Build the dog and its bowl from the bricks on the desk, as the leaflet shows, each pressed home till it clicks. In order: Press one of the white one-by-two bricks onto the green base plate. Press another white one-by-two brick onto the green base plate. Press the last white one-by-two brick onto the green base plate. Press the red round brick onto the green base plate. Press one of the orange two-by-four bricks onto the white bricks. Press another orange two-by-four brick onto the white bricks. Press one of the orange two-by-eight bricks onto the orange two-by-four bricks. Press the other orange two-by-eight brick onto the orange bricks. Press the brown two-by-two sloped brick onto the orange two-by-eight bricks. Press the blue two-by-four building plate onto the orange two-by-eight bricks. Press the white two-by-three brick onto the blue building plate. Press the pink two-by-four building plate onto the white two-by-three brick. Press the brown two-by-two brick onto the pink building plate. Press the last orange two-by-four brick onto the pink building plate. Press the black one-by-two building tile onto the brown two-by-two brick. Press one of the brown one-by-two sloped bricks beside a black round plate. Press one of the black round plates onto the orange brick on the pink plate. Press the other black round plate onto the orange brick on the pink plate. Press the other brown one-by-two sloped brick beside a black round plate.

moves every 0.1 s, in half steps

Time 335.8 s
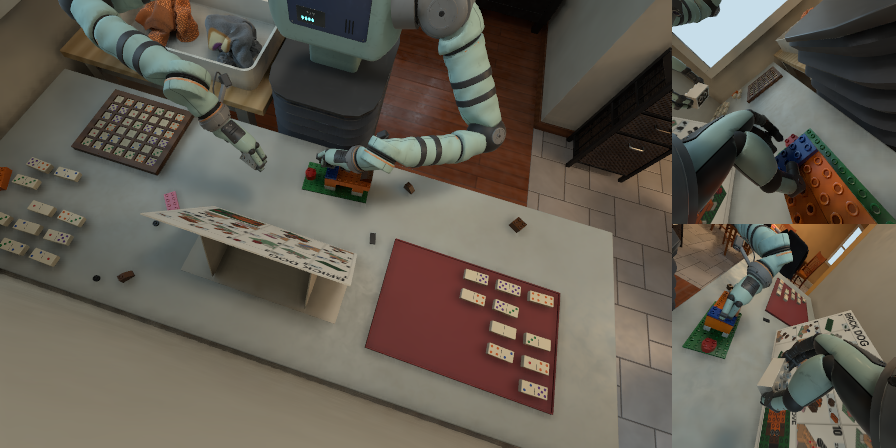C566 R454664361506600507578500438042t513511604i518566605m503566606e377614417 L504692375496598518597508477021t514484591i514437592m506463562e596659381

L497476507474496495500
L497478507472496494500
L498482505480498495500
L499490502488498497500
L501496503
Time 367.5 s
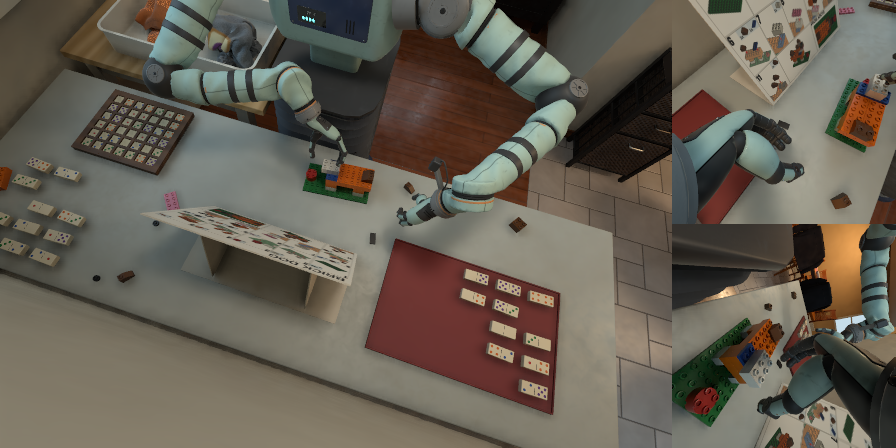C566 R497682375493591459596494471058t512504604i517574605m503575606e404645402 L550678340500577564561450561030t513482605i518439605m503439605e617623376

R446500493513528491500
R446500493513528491500
R446502493512526492500
R448502494514526493500
R448500494514526493500
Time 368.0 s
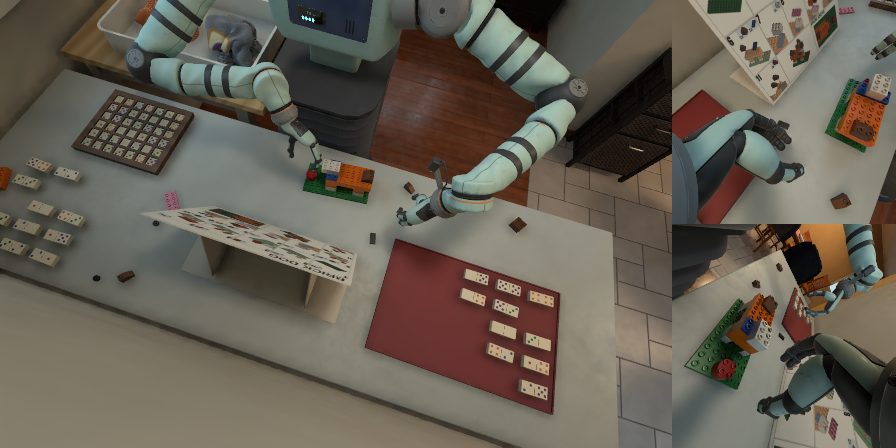C566 R482683373492596473584492447058t512504604i517574605m503575606e393645411 L550679340500577564561450561030t513482605i518439605m503439605e617623376

R447500491512528492500
R447500491512528492500
R446502493512526492500
R446502493512526492500
R444500492515528491500
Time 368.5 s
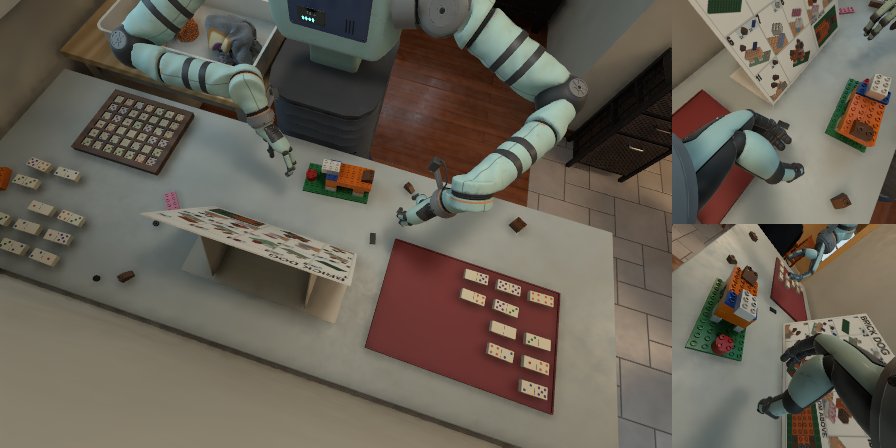C566 R467684371495599487567494426058t512504604i517574605m503575606e385641420 L550679340500577564561450561030t513482605i518439605m503439605e617623376

R444500492514528493500
R447500491512526492500
R449502492512528492500
R451504493508530497500
R456506495503530499500
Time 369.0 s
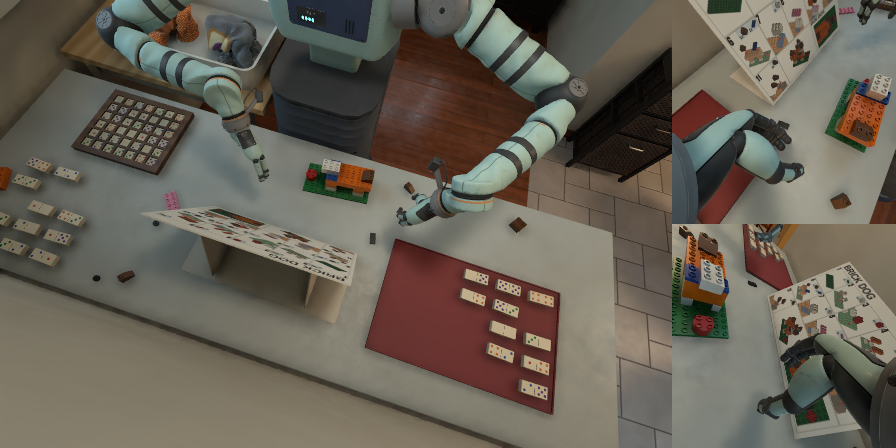C566 R453685369500600500545500410058t512504604i517574605m503575606e379637427 L549679340500577564561450561030t513482605i518439605m503439605e617623376

R458506496500530500500
R460506495500530500500
R460506495499532502500
R460506495499532502500
R459506494497530501500
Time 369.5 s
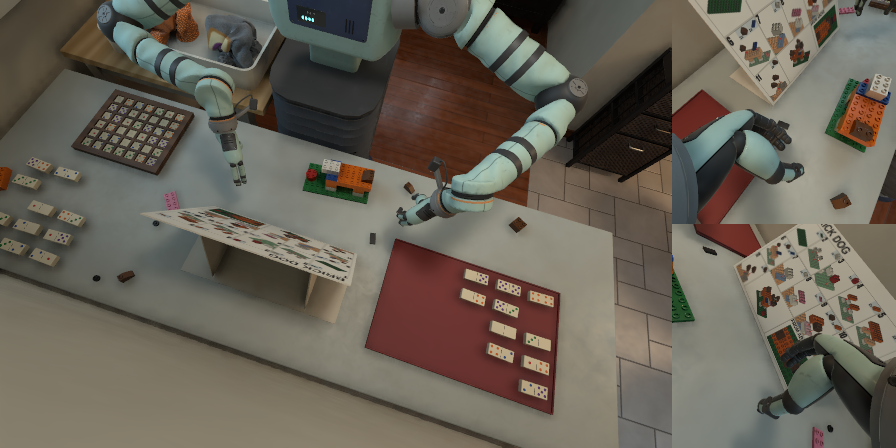C566 R442688367500600500516500401058t512504604i517574605m503575606e377638433 L550679340500577564561450561030t513482605i518439605m503439605e617623376

R459506494498530499500
R460506495500532500500
R461506493499532502500e500502504
R461506493499530502500
R460506495500530500500
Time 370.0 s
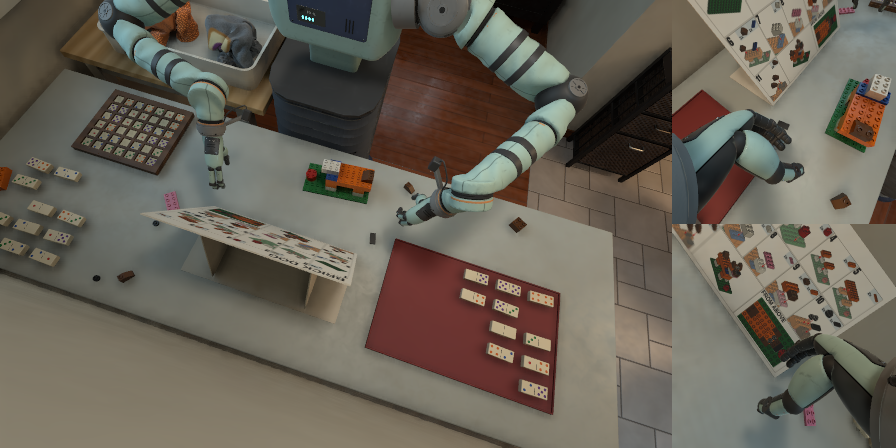C566 R431690365500600500487500401058t512504604i517574605m503575606e377639436 L549678340500577564561450561030t513482605i518439605m503439605e617623376

R460506497500532500500
R459504494499532502500
R460506495499530502500
R461506493500530500500
R461506493500532500500
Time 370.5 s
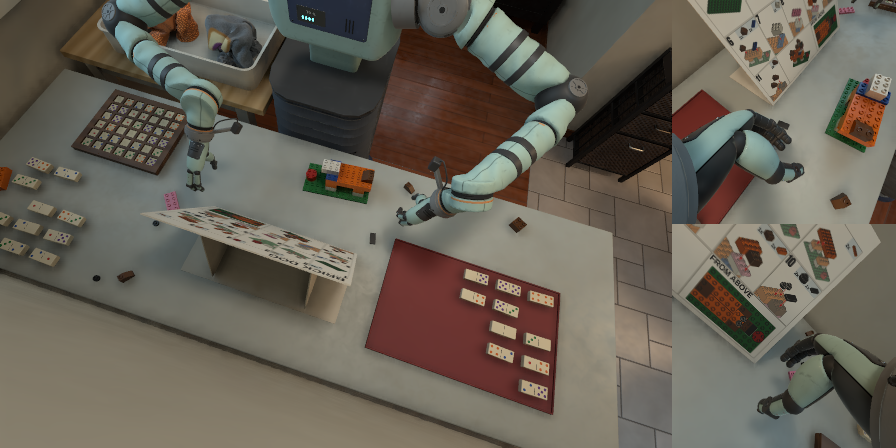C566 R420692363500600500458500409058t512504604i517574605m503575606e377641438 L549679340500577564561450561030t513482605i518439605m503439605e617623376

R460506495499532502500
R460506495499532502500
R460506495500532500500
R460506495500530500500e504504491
R459508492499530502500
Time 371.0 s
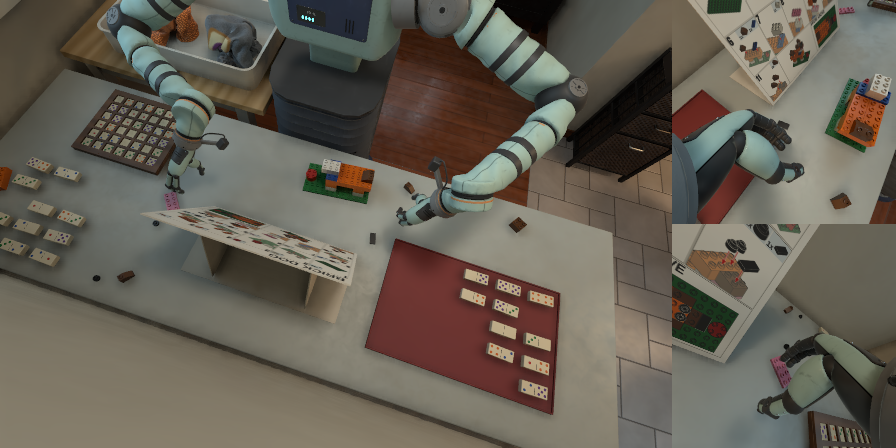C566 R409695361501600500433500426058t512504604i517574605m503575606e378643438 L549679340500577564561450561030t513482605i518439605m503439605e617623376

R459512488499532502500
R461516484498532504500
R462518483498530504500
R462518483498530504500
R463518485498530504500
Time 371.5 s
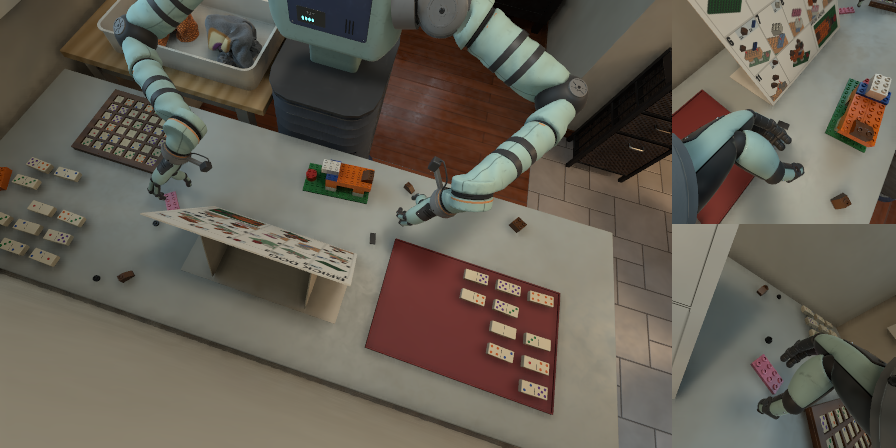C566 R398700356498600499414498449058t512504604i517574605m503575606e382647434 L549679340500577564561450561030t513482605i518439605m503439605e617623376

R466516487498526504500
R476510491497520503500
R485506493497512501500
R492502498
hold
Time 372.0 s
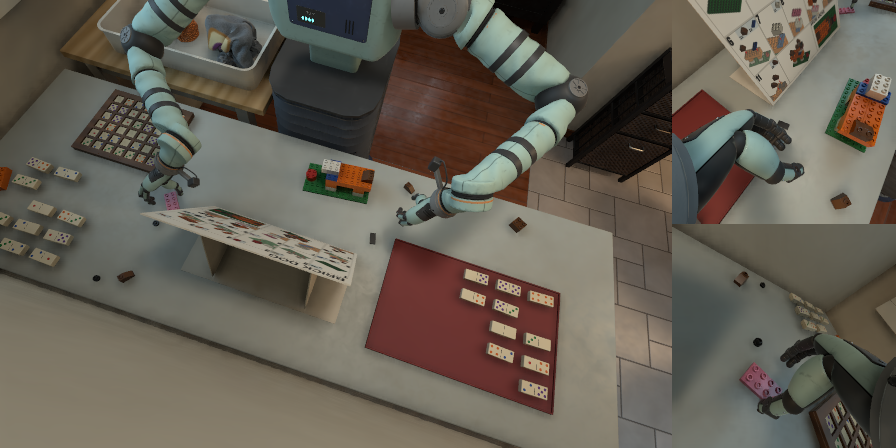C566 R392703354497600499407497464058t512504604i517574605m503575606e385649431 L549679340500577564561450561030t513482605i518439605m503439605e617623376

hold
hold
Ri500501500m500499500
Rt500497501i499505501m500489497
Rt500492500i497510500m501471483
Rt500488500i496512499m501466468
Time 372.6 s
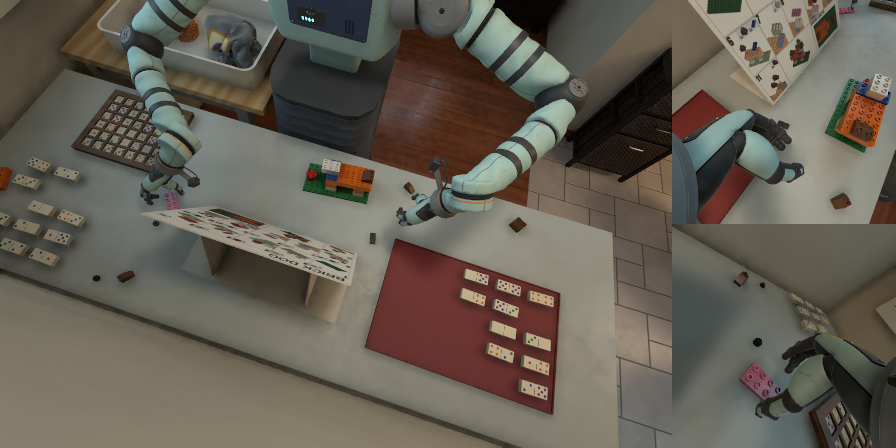C566 R392703354497600499407496463057t512499605i515582606m504553595e385649431 L549679340500577564561450561030t513482605i518439605m503439605e617623376

Rt501489499i497509498m501476465
Rm500490478
Rm501497491
Rm501499495
Rm501500495
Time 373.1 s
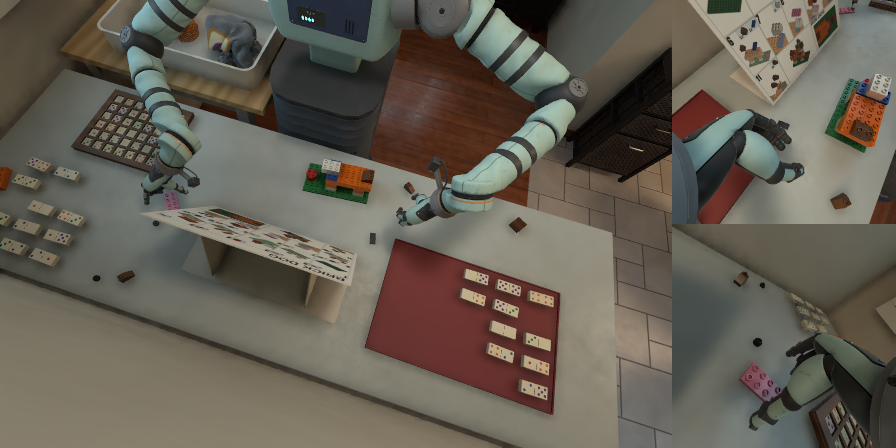C566 R392703354497600499407496463061t513490603i513589604m505536566e385649431 L549679340500577564561450561030t513482605i518439605m503439605e617623376

hold
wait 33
R499498502t500508501i500492501
R499500502t500512497i500486493
R500504500t499514491i499485489
R500506500500502500500t500513487i500489487
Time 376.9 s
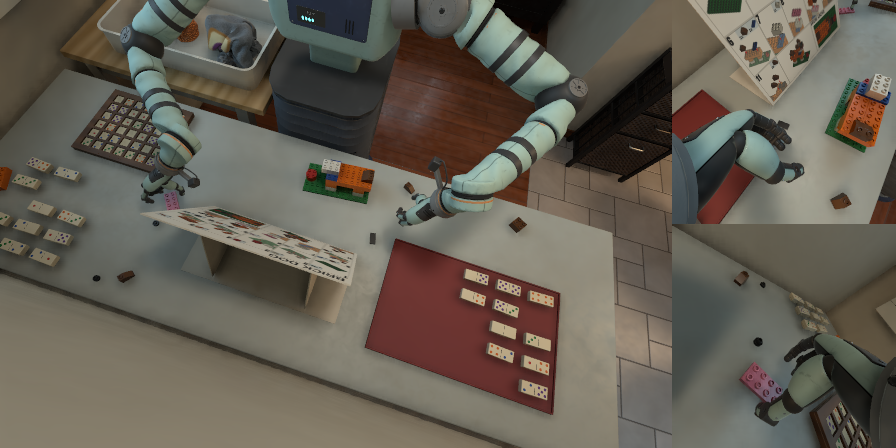C566 R392704354497600499407496463045t513499603i513576602m506537562e385650431 L549679340500577564561450561030t513482605i518439605m503439605e617623376

R499504502t500510490i500497494
R501504503t500504494i500496497
R501508503t500503498
R501514503i500496499e502498495
R501516503i500499500
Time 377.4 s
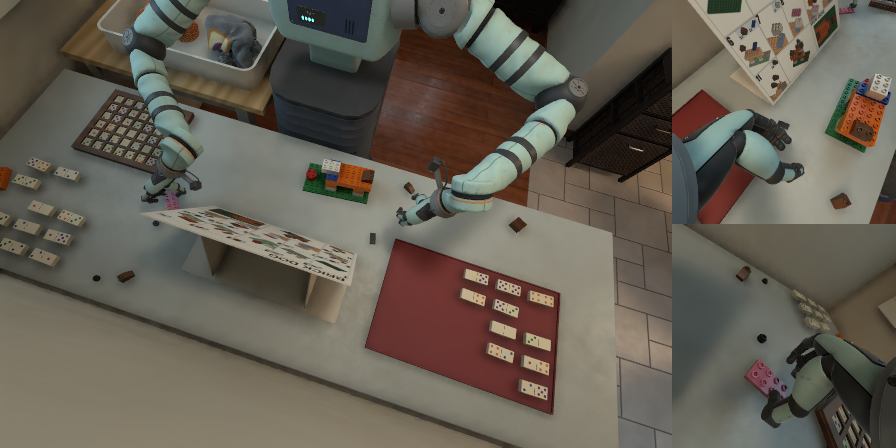C566 R392707354497600499407496464028t513511591i513567591m506537562e386650431 L549678340500577564561450561030t513482605i518439605m503439605e617623376

R500518500
R499518502
R499514502
R501510503
R501506503
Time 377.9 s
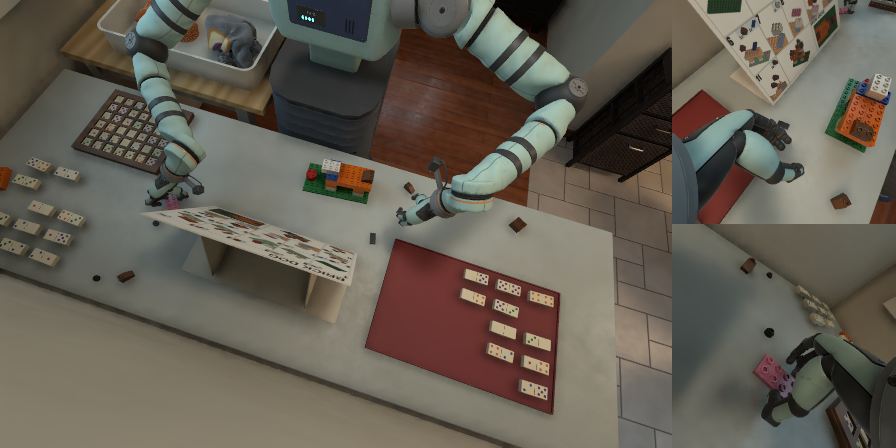C566 R392712354497600499407496464027t513512591i513567592m506537562e387652430 L549679340500577564561450561030t513482605i518439605m503439605e617623376

hold
hold
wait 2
R500498500
R500500500
hold
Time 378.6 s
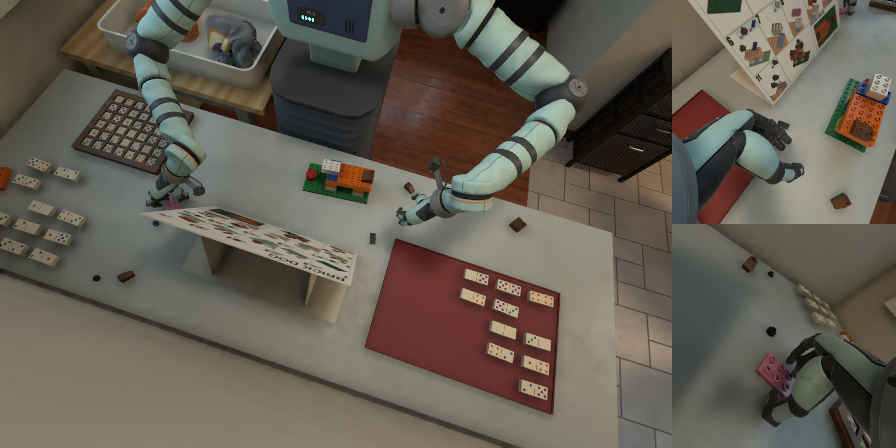C566 R392713353497600499407496464027t513512591i513567592m506537562e387652430 L549679340500577564561450561030t513482605i518439605m503439605e617623376

R501500503
hold
R499500502
hold
R499500502
R499502502
R499498502
hold
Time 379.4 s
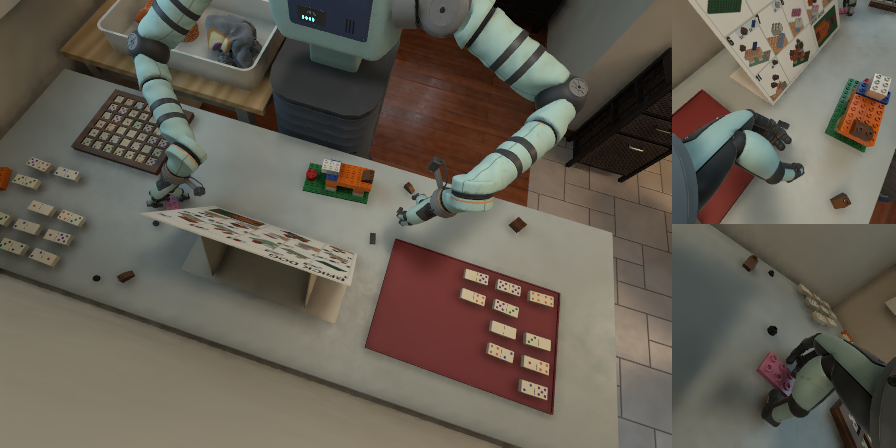C566 R392714354497600499407497464027t513512591i513567592m506537562e387652430 L550679340500577564561450561030t513482605i518439605m503439605e617623376

hold
hold
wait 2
Rt500503500i500497500
Rt501505500i501495500
Ri501495500
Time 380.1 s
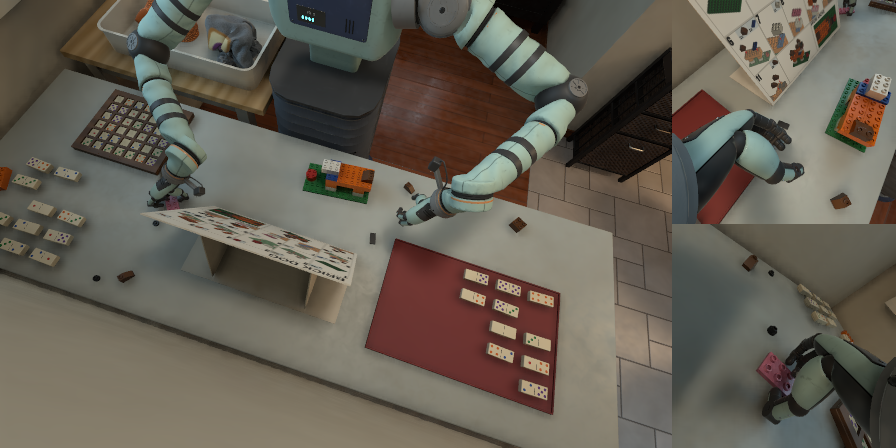C566 R392714353497600499407496464022t513515591i514563592m506537562e387652430 L549679340500577564561450561030t513482605i518439605m503439605e617623376

Ri501495500
Rt500502500i500495500
Ri500495500
Ri500499500
Rt500500499i501498499
Rt500503499i501496498m500500497
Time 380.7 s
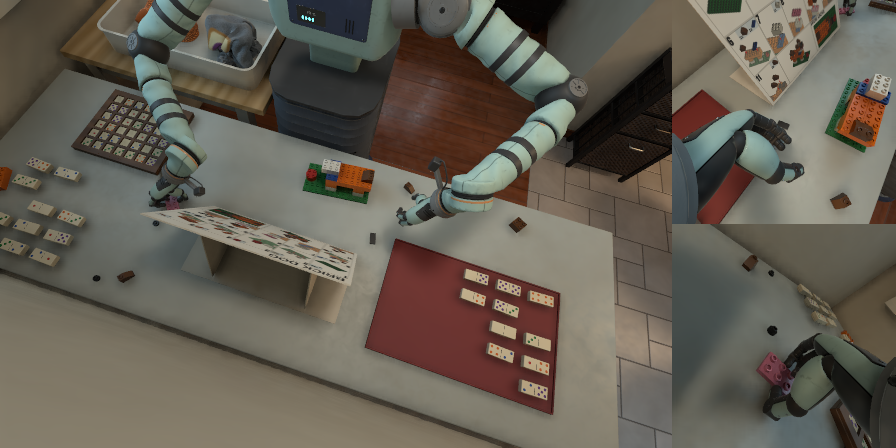C566 R392714353497600499407496464018t514517591i514559592m506537562e387652430 L549679340500577564561450561030t513482605i518439605m503439605e617623376

R499500502
Rt500505499i500495499
Rm500500497
R499500502
Rm500500497
Ri501494498m500500497
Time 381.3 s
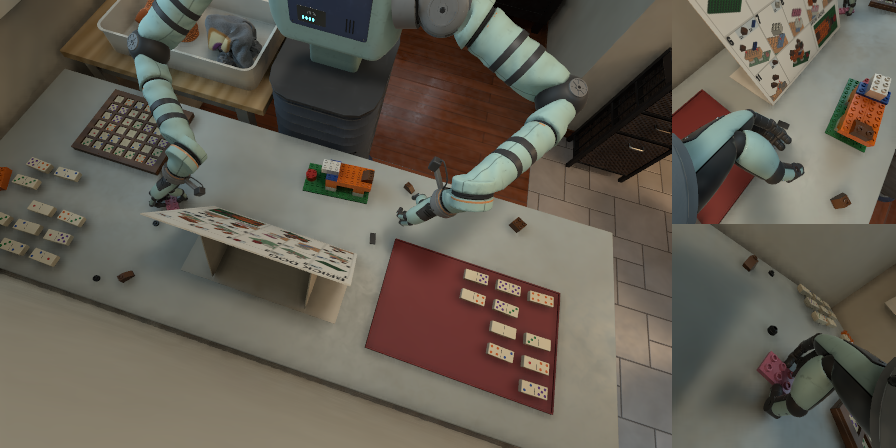C566 R392714353497600499407496464017t514518591i514558592m506537557e387652430 L550679340500577564561450561030t513482605i518439605m503439605e617623376

hold
hold
R499496502m500501498
R499492502
R499488502
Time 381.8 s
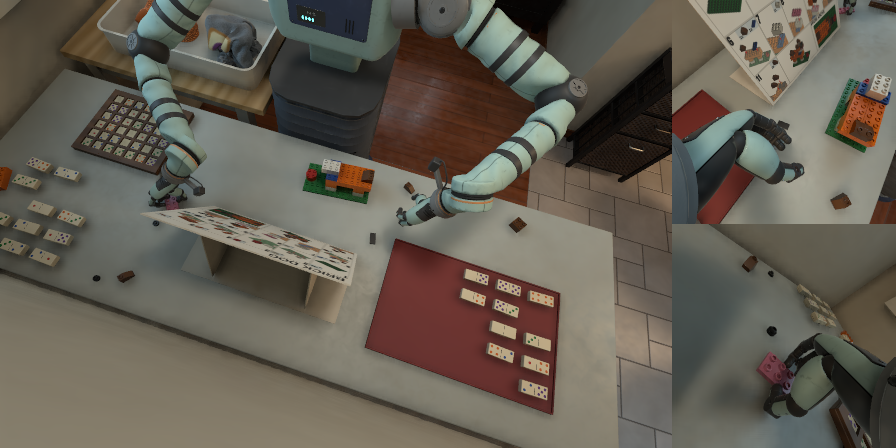C566 R392713353497600499407496464017t514519591i514558592m506538553e387652430 L549679340500577564561450561030t513482605i518439605m503439605e617623376

R499484502
hold
hold
hold
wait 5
R501486503
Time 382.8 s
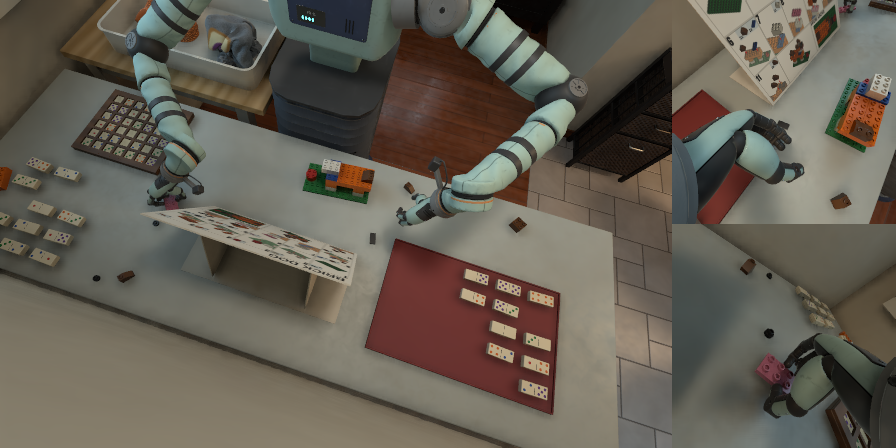C566 R392712353497600499407496464017t514519591i514558592m506538553e387652430 L549679340500577564561450561030t513482605i518439605m503439605e617623376

R501472503
R501452503
R505438504500498500500
R526444510500490500500
R552458517500482500500e495492502
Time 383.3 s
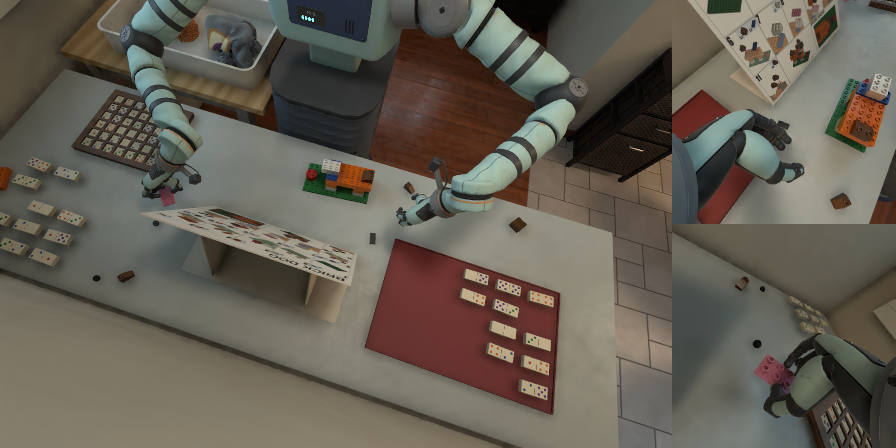C566 R393701354497600498407496462017t514519591i514558592m506538553e384649432 L549679340500577564561450561030t513482605i518439605m503439605e617623376

R566468519503478499500
R572472520503476499500
R575476523501474498500
R577478524501474498500
R577478524501474498500e509508489
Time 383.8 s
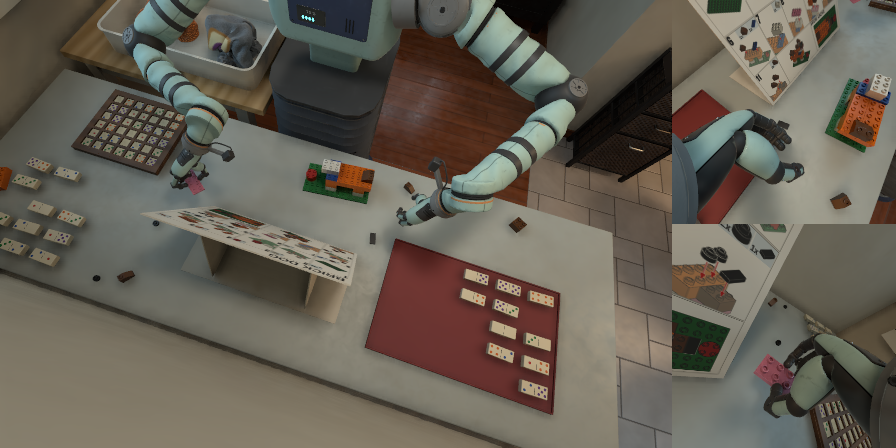C566 R414693360498600498419497441016t514519591i514558592m506538553e386651432 L549679340500577564561450561030t513482605i518439605m503439605e617623376

R575476523501474498500
R575474523503474499500
R578476522503474497500
R576476521502474496500
R576478521499476497500t501504499i501494499m500500501
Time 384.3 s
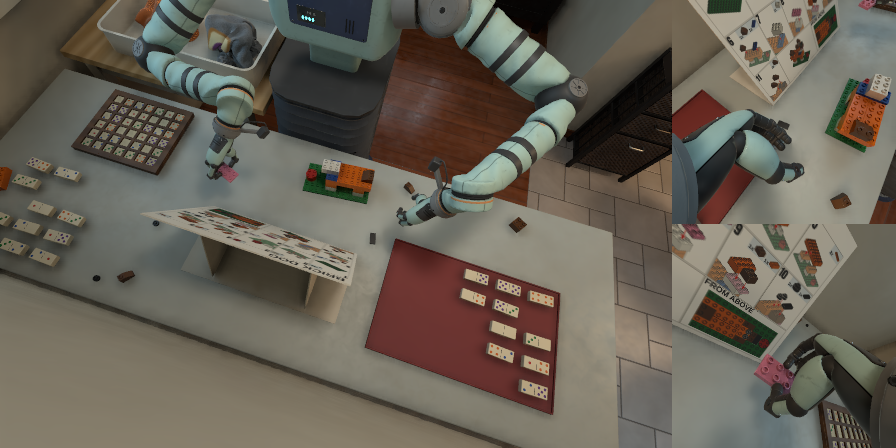C566 R436686365500600499437499423015t514519591i514556591m506538553e391655428 L550679340500577564561450561030t513482605i518439605m503439605e617623376

R579484519499478497500e534520474
R581488515497482497500
R581490515495484496500
R581492515495484496500t500505498i501494498m500500499e547522475
R581492515495484496500
